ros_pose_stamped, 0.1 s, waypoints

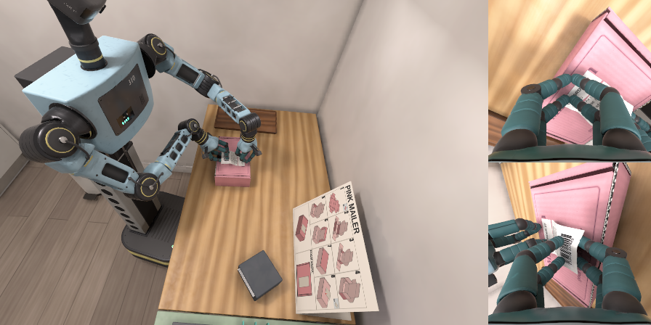R 376 168 100, 63 16 -76, -73 -21 -65, 16, tips 18 -15 131, 19 16 131, -19 15 131, -19 -16 131. L 474 195 91, 0 0 -100, -64 -77 0, 0, tips 19 9 130, 19 -5 129, -19 -7 130, -19 7 129. Base. Camera 600 -487 950, -12 60 -79, 96 27 6
right_pose: {position: {x: 0.3762, y: 0.1677, z: 0.0999}, orientation: {x: -0.747, y: 0.568, z: -0.213, w: 0.272}}
right_gripper: {position: 0.0155}
right_thumb: {thumb_x: 0.0184, thumb_y: -0.0153, thumb_z: 0.1311}
right_index: {index_x: 0.0186, index_y: 0.0164, index_z: 0.1308}
right_middle: {middle_x: -0.0186, middle_y: 0.0155, middle_z: 0.1306}
right_ring: {ring_x: -0.0186, ring_y: -0.0156, ring_z: 0.1312}
left_pose: {position: {x: 0.4739, y: 0.1953, z: 0.0914}, orientation: {x: 0.940, y: -0.340, z: -0.001, w: 0.000}}
left_gripper: {position: 0.0000}
left_thumb: {thumb_x: 0.0186, thumb_y: 0.0088, thumb_z: 0.1296}
left_index: {index_x: 0.0186, index_y: -0.0049, index_z: 0.1291}
left_middle: {middle_x: -0.0186, middle_y: -0.0071, middle_z: 0.1296}
left_ring: {ring_x: -0.0186, ring_y: 0.0066, ring_z: 0.1290}
base: {forward: 0.0000, left: 0.0000, turn_left: 0.000}

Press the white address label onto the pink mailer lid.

right_pose: {position: {x: 0.3665, y: 0.1651, z: 0.0999}, orientation: {x: -0.764, y: 0.583, z: -0.170, w: 0.219}}
right_gripper: {position: 0.0168}
right_thumb: {thumb_x: 0.0184, thumb_y: -0.0152, thumb_z: 0.1306}
right_index: {index_x: 0.0186, index_y: 0.0170, index_z: 0.1316}
right_ring: {ring_x: -0.0186, ring_y: -0.0154, ring_z: 0.1304}
left_pose: {position: {x: 0.4741, y: 0.1952, z: 0.0895}, orientation: {x: 0.938, y: -0.346, z: -0.002, w: -0.001}}
left_thumb: {thumb_x: 0.0186, thumb_y: 0.0098, thumb_z: 0.1296}
left_index: {index_x: 0.0186, index_y: -0.0064, index_z: 0.1301}
left_middle: {middle_x: -0.0186, middle_y: -0.0081, middle_z: 0.1296}
left_ring: {ring_x: -0.0186, ring_y: 0.0092, ring_z: 0.1300}
base: {forward: 0.0001, left: 0.0000, turn_left: 0.000}
